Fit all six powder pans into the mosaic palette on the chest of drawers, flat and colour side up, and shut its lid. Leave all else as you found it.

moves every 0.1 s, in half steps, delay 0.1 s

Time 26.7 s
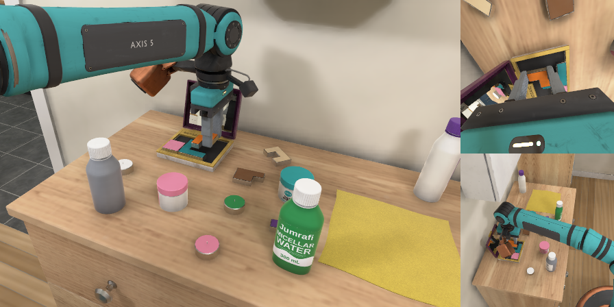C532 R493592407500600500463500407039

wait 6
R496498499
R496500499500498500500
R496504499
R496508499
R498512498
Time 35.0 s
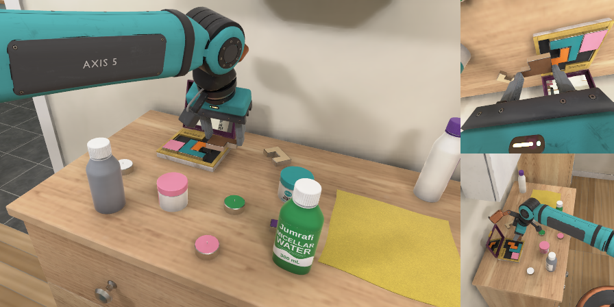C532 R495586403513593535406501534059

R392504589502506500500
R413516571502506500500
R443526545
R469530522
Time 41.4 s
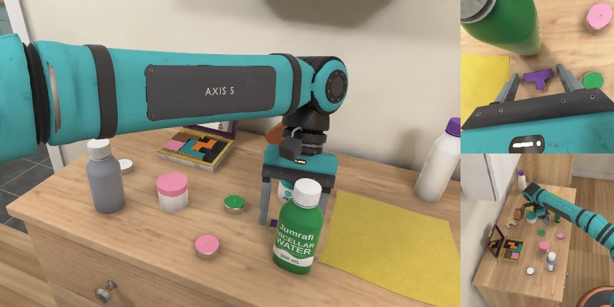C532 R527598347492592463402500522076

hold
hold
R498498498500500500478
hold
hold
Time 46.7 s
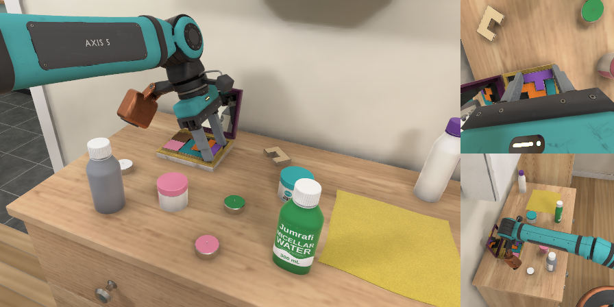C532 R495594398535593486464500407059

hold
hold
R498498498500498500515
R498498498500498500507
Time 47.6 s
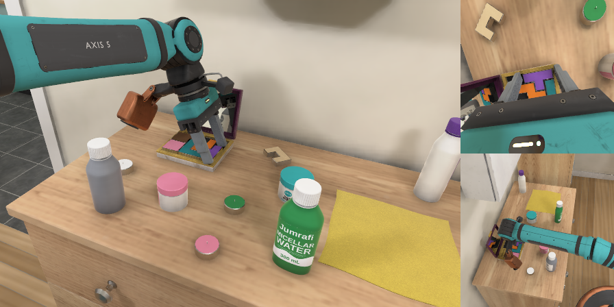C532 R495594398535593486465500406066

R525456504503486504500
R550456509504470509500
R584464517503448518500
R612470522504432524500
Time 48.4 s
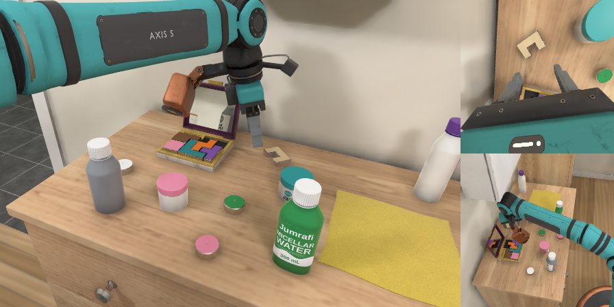C532 R524586404516599504523500403066

R580516514497450517500
R548526508497470509500
R521524502
hold
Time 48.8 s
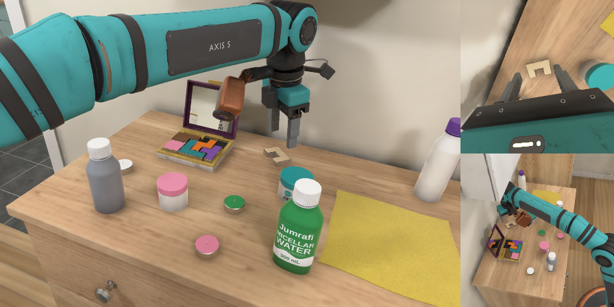C532 R532589406510599505540501408066

hold
R500500500500500500500
hold
R498498498
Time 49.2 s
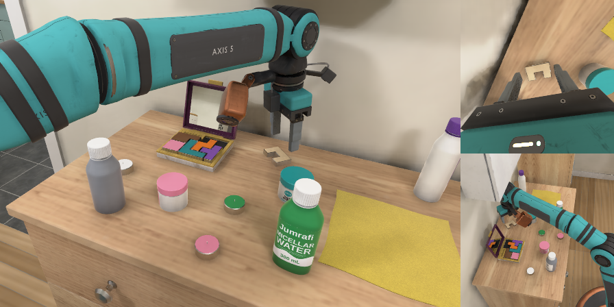C532 R533590406510599505540501408066

R498500498500500500510
R498508498
R498520498
R498532498500502500500
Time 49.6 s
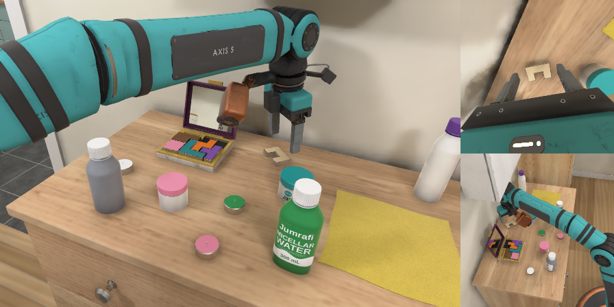C532 R533591406510599505540501408076

R498538498
R498536498
R498532498
hold
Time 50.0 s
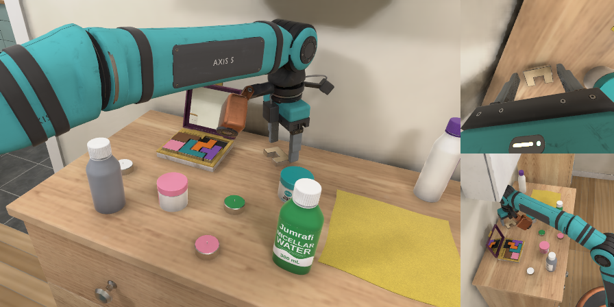C532 R533597406509599505539501408076

hold
hold
hold
R498498498498500500478
hold
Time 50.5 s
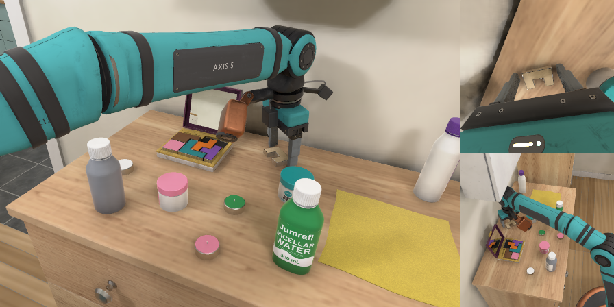C532 R533599406510599505539501408076

hold
hold
R498496498
R498484498
R498470498
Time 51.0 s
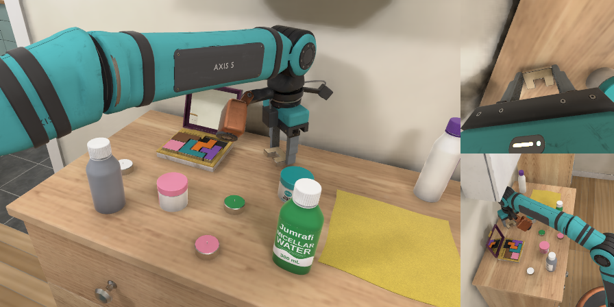C532 R533599406509600504539500408059

R498458498
R498454498
R498466498
hold
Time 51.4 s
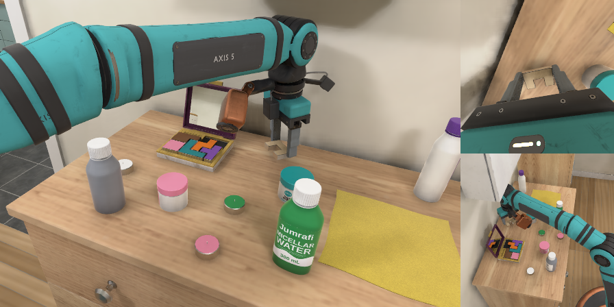C532 R533593406509599504539500408059

hold
R498494498
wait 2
R495486495500510500500
R490478492500524502500
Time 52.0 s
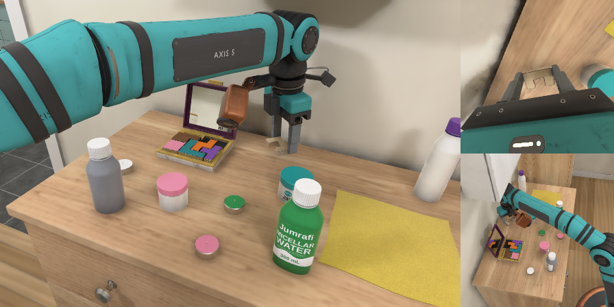C532 R533592406509599504539500408059

R483472485499550504500
R476474478497572507500
R469476473497592509500
R464480470498604511500
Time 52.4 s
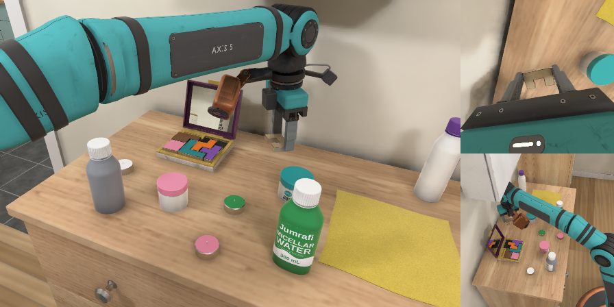C532 R531589404508600501514500401059

R462482468500612510500
R460484469502614512500
R460486469504616509500
R458488469506616509500
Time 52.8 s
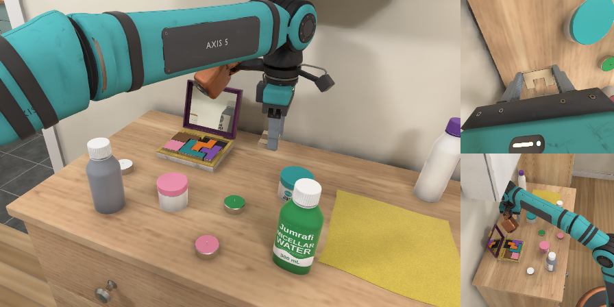C532 R524586399501600498450498413059

R458492471505616507500
R457494475507616507500
R455496478507616505500
R455496478507616503500
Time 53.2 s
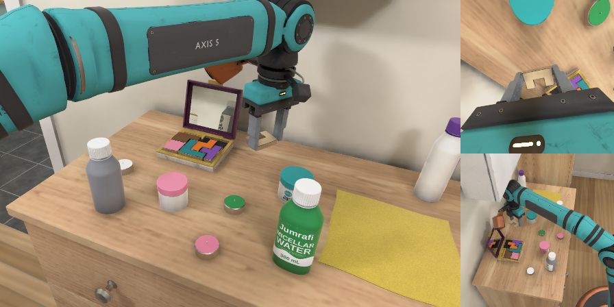C532 R519586395497600501413498451059

R456498480506616501500
R458498483506618499500
R459500489504618499500
R460502493502618498500
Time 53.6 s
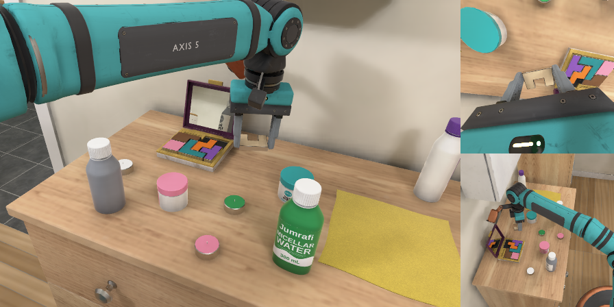C532 R513586392498600506401497512059

R463502497500616498500
R465504500500616498500
R467502506498616498500
R467502510498616500500
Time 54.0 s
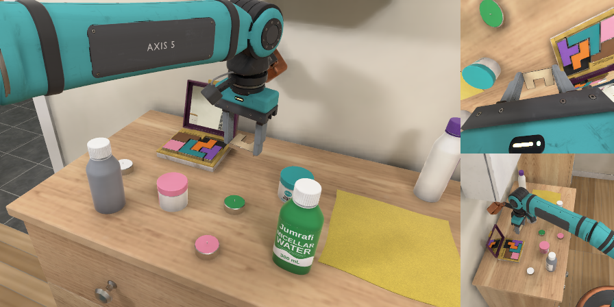C532 R507587392503600505431498573059

R468500514496616503500
R471500518496616503500
R473500521497616505500
R476498525497616505500
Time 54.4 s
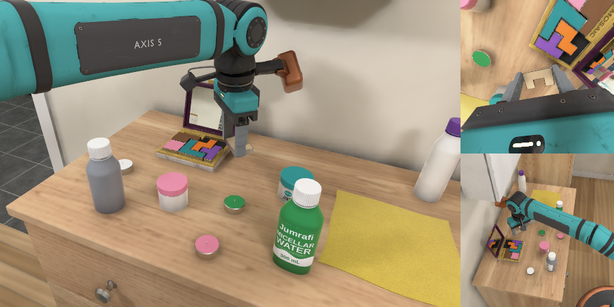C532 R503587394503600502479498598059

R478496526497616507500
R477496529499616506500
R477496531501616508500
R479496532503616508500
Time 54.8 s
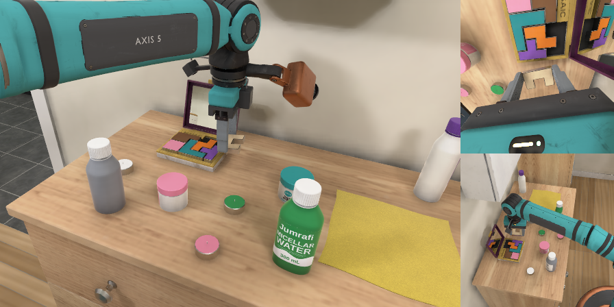C532 R500587399500600500546500589059

R482496536505616507500
R482496538505616507500
R483494540507616505500
R483494540507616503500
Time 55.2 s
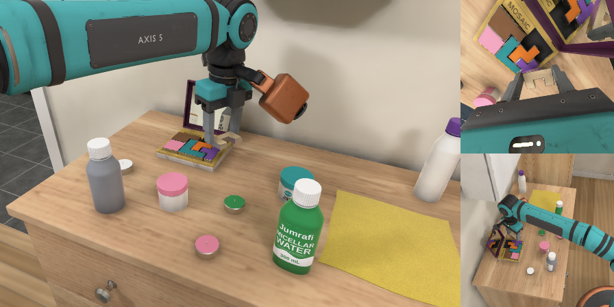C532 R497587405498600504589500545059

R485494541509616503500
R487494543508612501500
R491500540510600500500
R492506536508582499500
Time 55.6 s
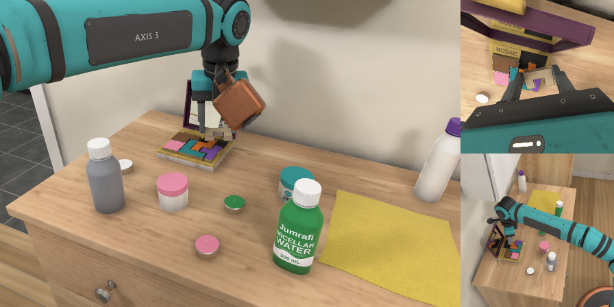C532 R495587411501600508599500487059

R494518523506554499500
R494526513502530500500
R497522505
hold
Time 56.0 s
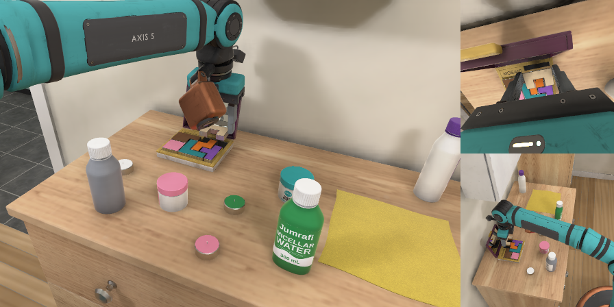C532 R495590414504599510593500464059

R498502498502502500500
hold
hold
hold
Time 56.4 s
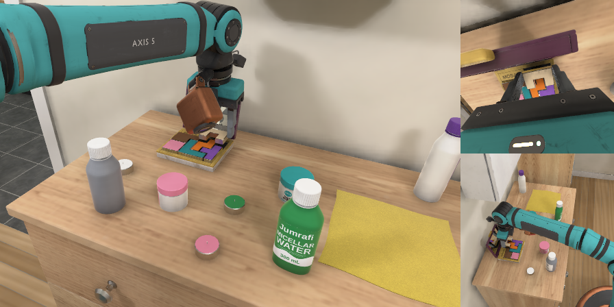C532 R495591414504599510593500463059

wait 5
R498498500
R498500500498500500500
R498506502
R498510500
R498514500
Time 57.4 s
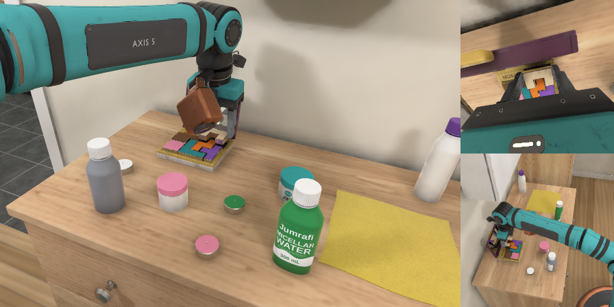C532 R495592415504599510593500463059

R498514498
R498516498
R498514498
R498510498
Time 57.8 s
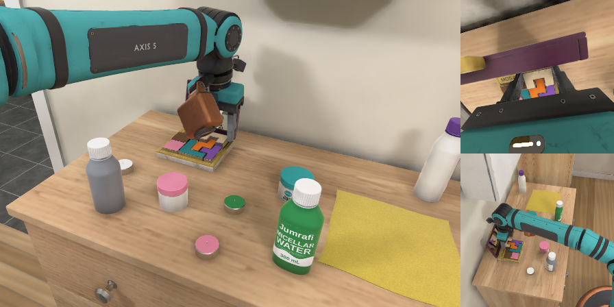C532 R495595415504599509593500463059

hold
hold
hold
R498500498500500500514
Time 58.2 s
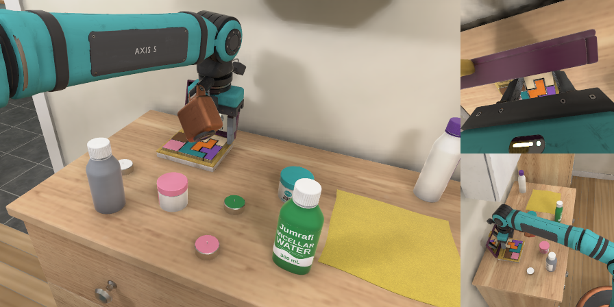C532 R495595415504599510593500463062

R498500498500500500506
hold
hold
R495490497
R495474495
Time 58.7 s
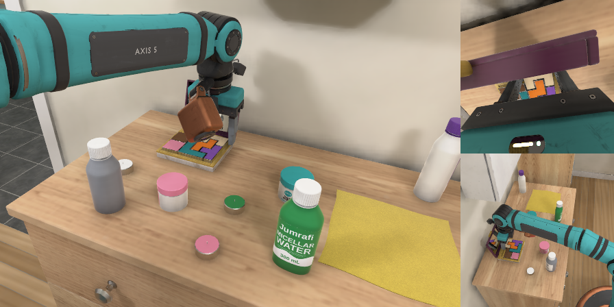C532 R495596415504599509593500463065

R494460489
R491454483
R491462481
R491474485
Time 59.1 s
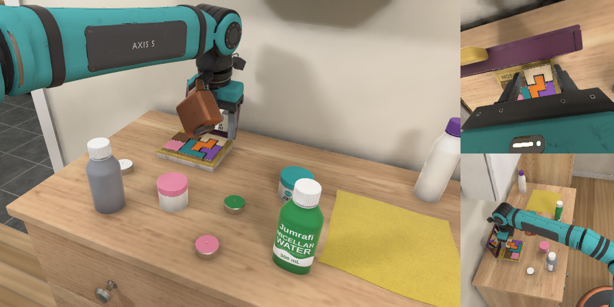C532 R494591413503599509593500463065

hold
hold
hold
hold
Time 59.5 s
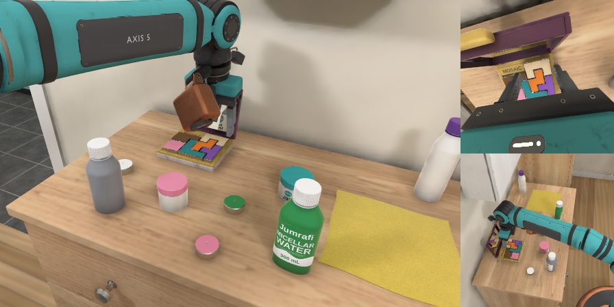C532 R494589412503599509593500463065

R494486501499496496460
R489476504495490493460
R479470510489474486460
R468468516482458479460
R460464524478440469476
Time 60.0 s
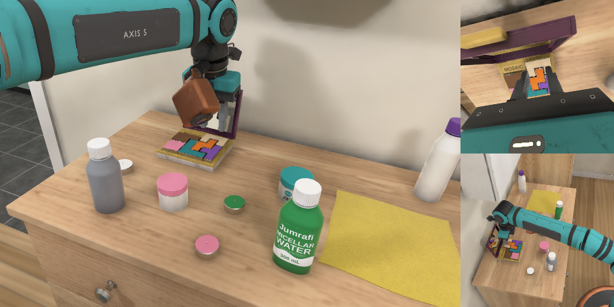C532 R492586413507600507595495470025

R457454530477426462500
R460436536478414457500
R467418541482408457500
R474408547488404457500
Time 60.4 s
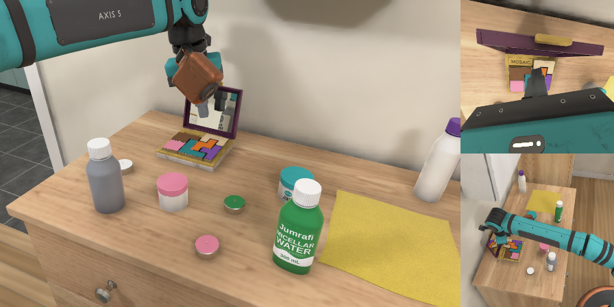C532 R486579418525597501596475510000

R482406558494402458500
R491418573500402457500
R499438586505402458500
R506468590509410462500
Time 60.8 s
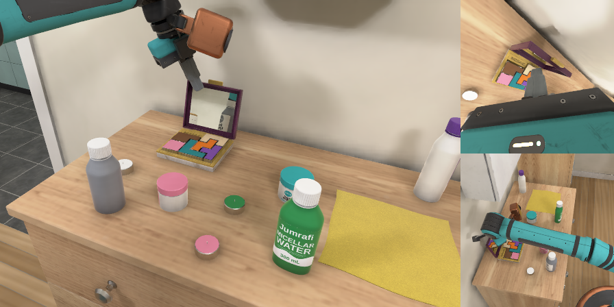C532 R484566427541590515571458556000

R509498586511422470500
R508518566510444478500
R506526546510462486500
R502522524
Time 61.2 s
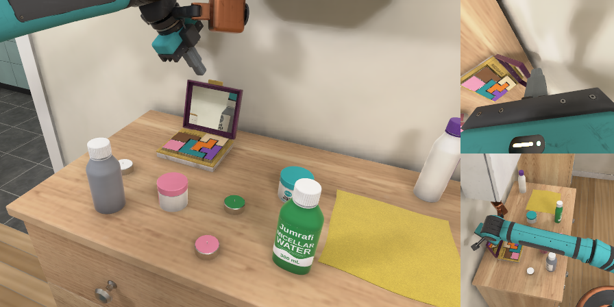C532 R485565439544582536537447576000

R502512510505490495500
hold
R500500500
hold
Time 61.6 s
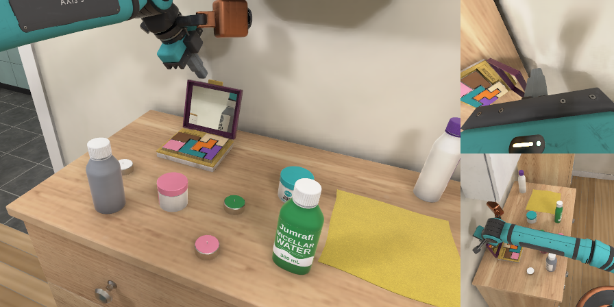C532 R485567441544580541531444577000

hold
hold
R497512496
R497526494
R493524483
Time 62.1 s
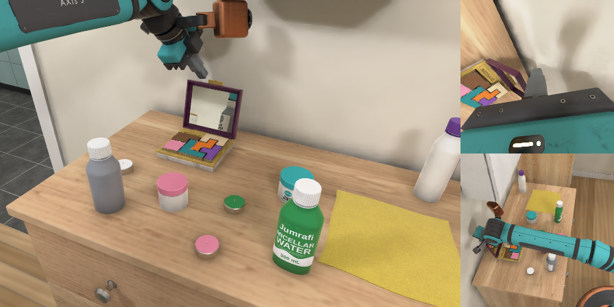C532 R486569442544580541531444577000

R487512472
R480494455
R475482442
R471480430
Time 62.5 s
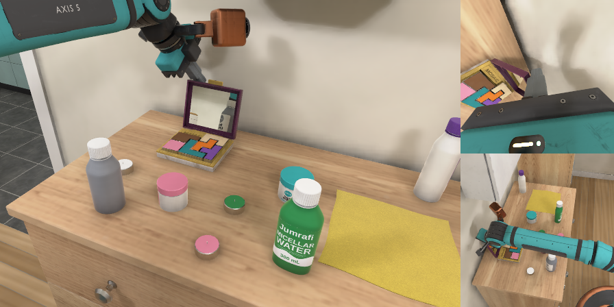C532 R484570437544580541531444577000

R468484425
R467494421
R465502419
R465516421
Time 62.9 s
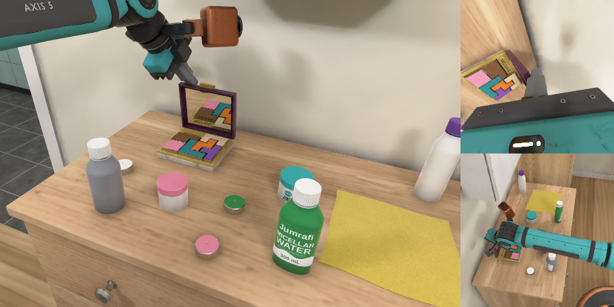C532 R479569426544580541530444577000

R468524423
R468534426498500502500
R471540428
R472548434
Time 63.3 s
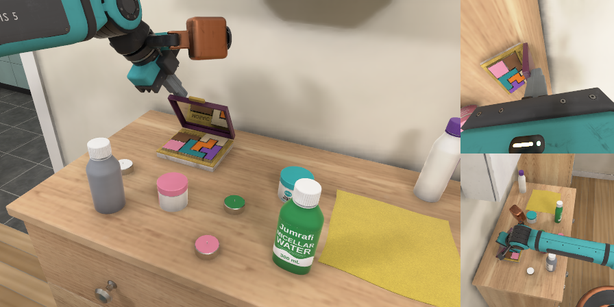C532 R475573415544580541531444577000

R475554440
R476558447
R480556457
R486550468
